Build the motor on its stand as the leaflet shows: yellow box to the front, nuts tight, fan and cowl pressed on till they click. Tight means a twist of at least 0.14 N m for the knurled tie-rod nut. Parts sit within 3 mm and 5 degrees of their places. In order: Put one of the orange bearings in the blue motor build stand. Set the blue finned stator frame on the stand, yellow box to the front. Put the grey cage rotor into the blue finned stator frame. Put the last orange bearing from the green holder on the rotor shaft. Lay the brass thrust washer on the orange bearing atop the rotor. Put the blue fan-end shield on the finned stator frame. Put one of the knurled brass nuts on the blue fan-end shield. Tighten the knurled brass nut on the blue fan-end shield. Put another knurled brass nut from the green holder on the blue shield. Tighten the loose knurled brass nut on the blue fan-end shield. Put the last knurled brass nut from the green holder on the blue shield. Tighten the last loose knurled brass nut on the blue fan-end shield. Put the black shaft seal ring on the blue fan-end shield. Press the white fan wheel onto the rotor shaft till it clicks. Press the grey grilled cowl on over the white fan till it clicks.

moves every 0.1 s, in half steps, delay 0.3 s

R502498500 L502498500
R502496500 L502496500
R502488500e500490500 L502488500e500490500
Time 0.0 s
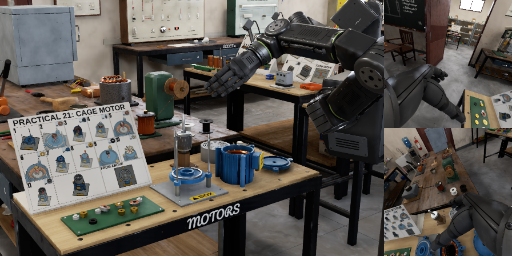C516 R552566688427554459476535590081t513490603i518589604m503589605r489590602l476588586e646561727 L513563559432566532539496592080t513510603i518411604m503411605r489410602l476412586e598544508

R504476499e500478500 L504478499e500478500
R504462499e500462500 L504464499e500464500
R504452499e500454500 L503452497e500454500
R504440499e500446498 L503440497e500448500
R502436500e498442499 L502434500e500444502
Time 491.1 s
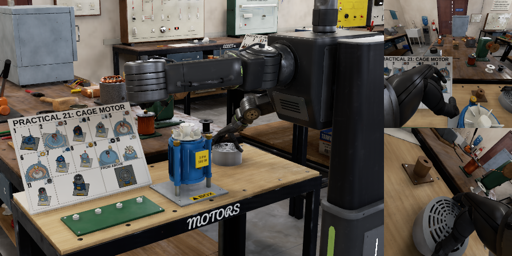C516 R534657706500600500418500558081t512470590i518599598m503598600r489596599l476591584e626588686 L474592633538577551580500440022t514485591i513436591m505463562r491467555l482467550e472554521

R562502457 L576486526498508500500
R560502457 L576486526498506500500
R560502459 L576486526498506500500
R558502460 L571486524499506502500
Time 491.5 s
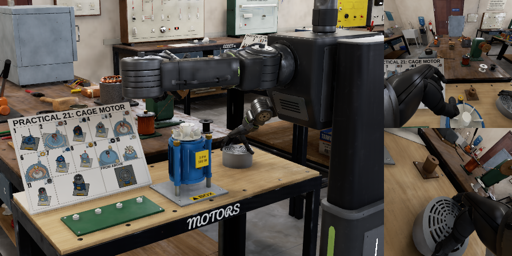C516 R544656699500600500418500558081t512470590i518599598m503598600r489596599l476591584e636589685 L485589637539578549578500438022t514485591i513436591m505463562r491467555l482467550e469552528

R543502472 L551490517
R525502484i499498501r501498501
Re504494501 L511498502500502500500
hold
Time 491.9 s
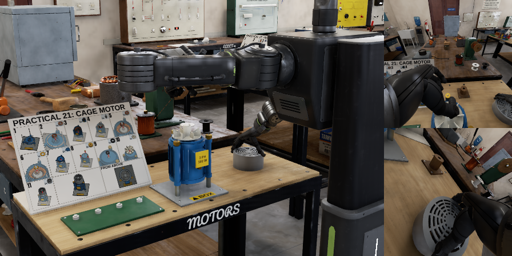C516 R553657693500600500418500558081t512470590i518599598m503598600r489595599l476591584e645589683 L497587641540579547576500435022t514485591i513436591m505463562r491467555l482467550e466551537

Ri499497501m500496501l500499500
hold
hold
R502498500
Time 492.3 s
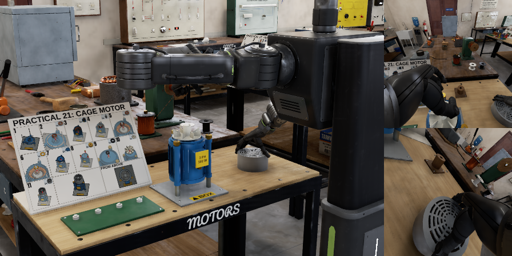C516 R555657692500600500418500558081t512470590i518599598m503598600r489596599l476591584e645588683 L499587642540579546575500434022t514485591i513436591m505463562r491467555l482467550e466550538

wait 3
R502498500500500500500
hold
hold
Ri500499501r501498501
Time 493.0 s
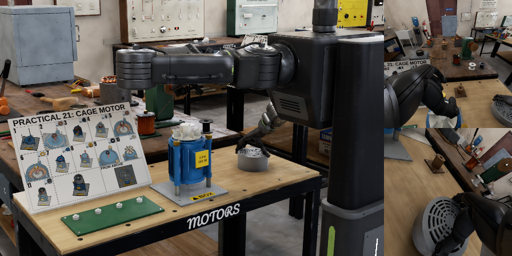C516 R555656692501600500418501558081t512470590i517598598m503597601r489595600l476590584e645588683 L499587642541579546575500434022t514485591i513436591m505463562r491467555l482467550e466550538

R501500498
Rt500501501m500499500r500499500
Rt501500500i500499500m500501500r500500499
Rt500499499i500501499m500501499r500501499l500501499
Rt500499498i500502498m500502498r500502499l500502499
Rt500499499i500503498m500502498r500503499l500503498
Ri500503498m500503498r500503498l500503498
Ri500509493m500509493r500507495l500507494
Rm500510493r500510492l499510491
Rt501500500m500508494
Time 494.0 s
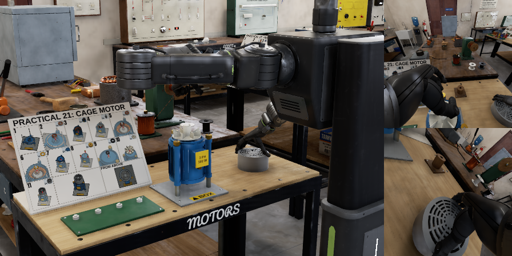C516 R555656691501600500418501558081t512469588i518601597m503600599r489597598l476593582e645588683 L499587642541579546575500434022t514485591i513436591m505463562r491467555l482467550e466550538

Ri500502498r500508494l498506493
hold
Rt501500501i500501500
R502488500 L517502512
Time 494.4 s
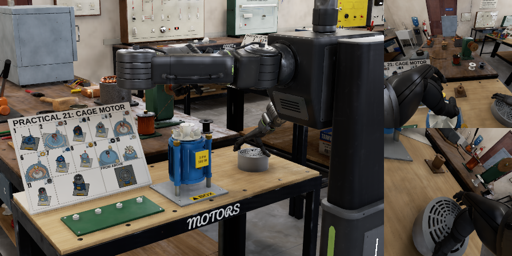C516 R555656691501600500418501558081t512469588i518609590m503610591r489607590l475603573e645588683 L499587642541579546575500434022t514485591i513436591m505463562r491467555l482467550e466550538

R502470500500500502500 L543508535
R504454501 L567514560
R507446503t499500500 L583516573
R512446509493502506500 L588518576e498502648
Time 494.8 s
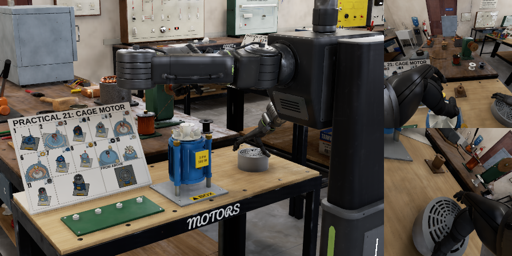C516 R555655691501600500418501558081t513469589i518610590m503611591r489611588l474604572e646587684 L500587643541579546575500434022t514485591i513436591m505463562r491467555l482467550e465550542

R519452518482504512500 L589516574e510504648
R526458525472504521500 L587518572e519506641
R532464532465506527500 L586522570e529514635
R535468535464506529500 L583536565e535522623
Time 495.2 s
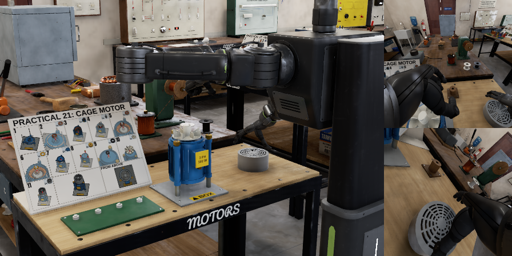C516 R556647692499600498419500558081t513469589i518610590m503611591r489611588l474604571e650583685 L513590655541579546575500434022t514485591i513436591m505463562r491467555l482467550e464550566

R535470535464508529500 L577554556
R535470537466508529500 L569570550
R535470535466508529500 L566580544
R535472535466508529500 L565584540e551558577
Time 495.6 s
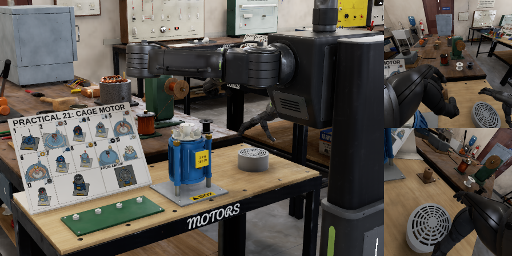C516 R560641697484596479420500561081t513469589i518610590m503611591r489611588l474604571e659576683 L528595667541579546575500434022t514485591i513436591m505463562r491467555l482467550e469554587

R535470537464508529500 L564584538
R528474531471508525500 L552570531
R517484519481504517500 L531544517
L512520506
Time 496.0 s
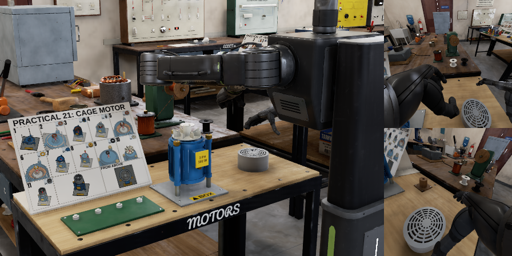C516 R566636703468586461423500564081t513469589i518610590m503611591r489611588l474604571e665572682 L539608675541579546575500434022t514485591i513436591m505463562r491467555l482467550e477563601

L500504498
hold
hold
hold
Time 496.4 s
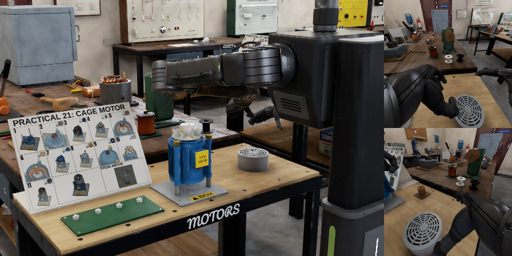C516 R568634706459578453425500566081t513469589i518610590m503611591r489611588l474604571e666573680 L545616679540579546575500434022t514485591i513436591m505463562r491467555l482467550e481568605

hold
R497498497
R497498495 L497498497
hold
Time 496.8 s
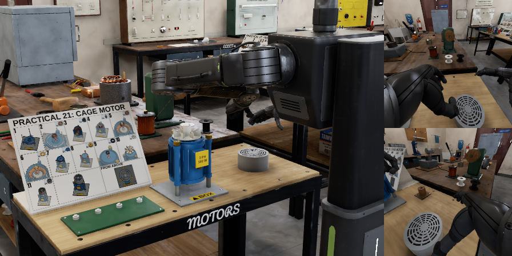C516 R568634706459578453425500566081t513469589i518610590m503611591r489611588l474604571e666573680 L545616679540579546575500434022t514485591i513436591m505463562r491467555l482467550e481568605

L497498497
R499498496
hold
hold
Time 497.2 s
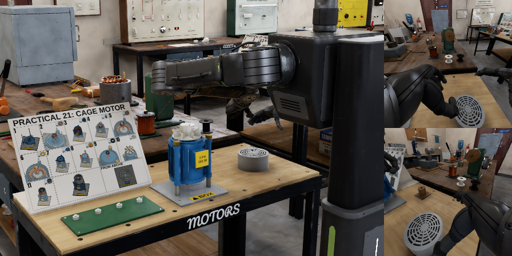C516 R568634706459578453425500566081t513469589i518610590m503611591r489611588l474604571e666573680 L544615679540579546575500434022t514485591i513436591m505463562r491467555l482467550e481568605

Li500499502
Lt500504506i499494508
Lt501513512i499485513
Lt501521512i500481510
Lt501519506i501486504
Lt498512500i501492500
Li500496499
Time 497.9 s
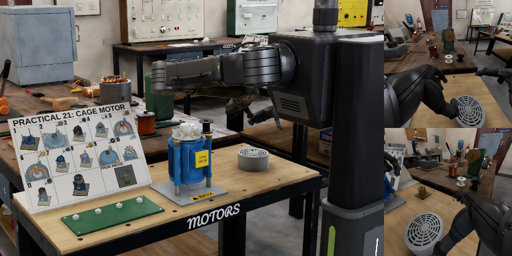C516 R568634706459578453425500566081t513469589i518610590m503611591r489611588l474604571e666573680 L544615679540579546575500434038t515494601i512424603m505463562r491467555l482467550e481568605

hold
hold
Rt500501500i499499501m500499501 Lt500501500
Rt500504504i498494505m500487505r500493504l500500501
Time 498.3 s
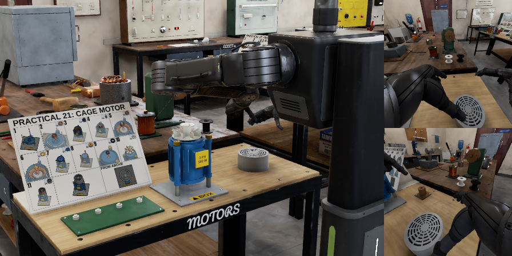C516 R568634706459578453425500566081t513469589i518610590m503611591r489611588l474604571e666573680 L544615679540579546575500434059t513510604i513412604m505463562r491467555l482467550e481568605

Rt500511509i496487510m500450502r500461509l501483513
Rt502515511i496483511m501434481r501431490l504451516
Rt501515509i497485508m502448468r502437469l508434491
Rt501511506r503466464l507450466
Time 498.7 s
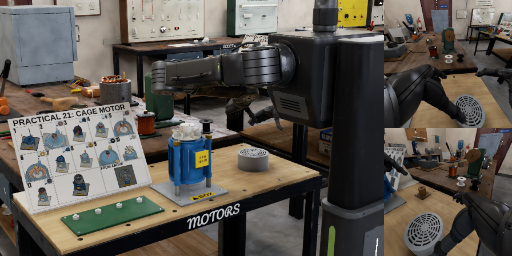C516 R568634706459578453425500566081t513473594i516604595m503589597r489597594l475600576e666573680 L544615679540579546575500434060t513511603i513413605m505463562r491467555l482467550e481568605

Rl504479468
Rt499503501i500499501m501498495r500498492
Rr500500495l500500495
Rt499500500r500500496l500500497
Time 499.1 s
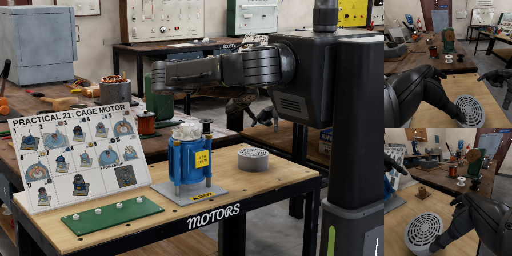C516 R568634706459578453425500566062t514489603i513590603m505538565r492534561l482532556e666573680 L544615679540579546575500434060t513511603i513413605m505463562r491467555l482467550e481568605

R499504496t499509501i500489502 L499512496t500493502i500505501
R499516496t500515501i500488502 L499536496t500488501i500511501
R499526496t500514501i500489501 L499558496t500488501i500511500e508532498
R500532498t500510500i500491500 L500572498t500490500i500507499e512540499
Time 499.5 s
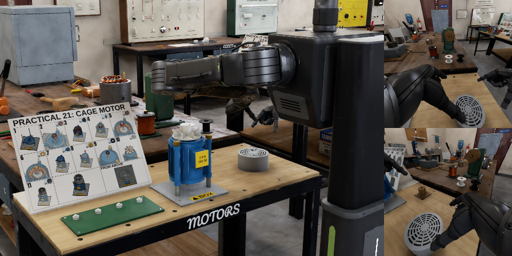C516 R568634706459578453425500566057t513492604i513586605m506537563r492534556l482532551e666573680 L544616679540579546575500434057t513509604i513415605m505463562r491467555l482467550e481568604

R500534498t500504500i500495500m500500499l500500499 L500576498t499500500i500498500e514542499
R500536498t500502500i500501500 L501576496t500493500i500505500m500500499r500499499l501500499e514544497
R500536498t500499500i500501500 L499576496t500497500i500503500m500500501r500499500l501500500e516544496
R499536496t500504500i500495500 L499578496t500498499i500502499m500500501e518544496
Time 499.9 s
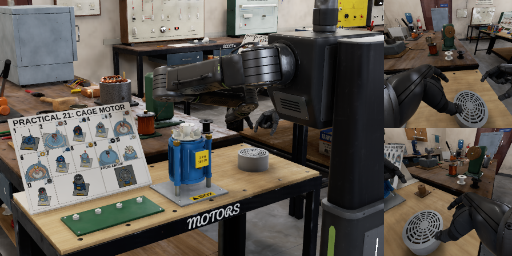C516 R568639706459578453424500566035t513507605i513573606m506537563r492534556l482532550e665576680 L544627679541579546575500434039t513497605i513425606m505463562r491467555l482467550e483574604

R500534498t500509500i500490500m500500497r500500498l501501498 L499578496r500500501e517544494
R501534498t500500499i500501500m500500501r499500500l501500500 L499576496t500497500i500505500m500500499r501500500l500500499e519544495
R500530498t500497500i500502500m500500501r500500501l500500501 L499564496t500499500i500501500m500500499l500501500e518536496
Rt500496500r500500501 L499540496t500499500m499500500
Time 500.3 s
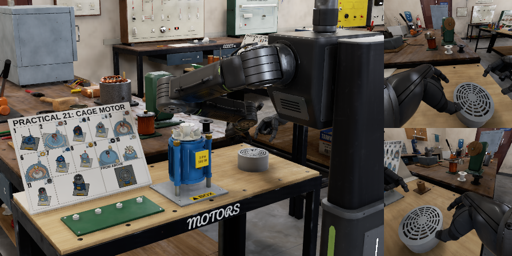C516 R568645706459578453424500566029t513511605i513569606m506537561r492534555l482533549e663579680 L544640679541579546575500434035t513494604i513428605m505463563r491466555l482467550e485582603

Lm500500501
hold
Ll500499500
hold
